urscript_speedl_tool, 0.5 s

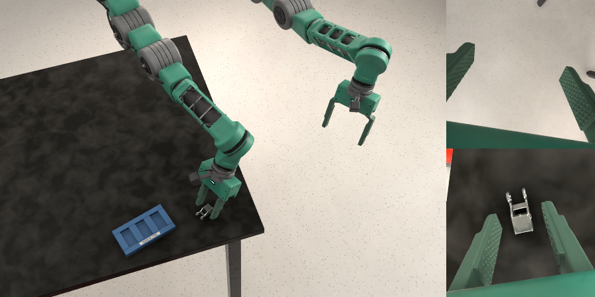R -83 1318 736, -33 89 -31, -68 1 73, 48. L 308 1254 950, -22 93 -30, -81 0 58, 104. Base. Camera 1330, -2 81 58, 100 3 0

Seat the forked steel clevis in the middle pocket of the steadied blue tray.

speedl(in_tool([0.000, 0.001, 0.001, -0.01, 0.00, 0.00]), a=5) # right
rq_move(252) # right
speedl(in_tool([0.000, 0.000, 0.000, 0.00, 0.00, 0.00]), a=5) # left
rq_move(0) # left
set_base([0.000, 0.000, 0.000])
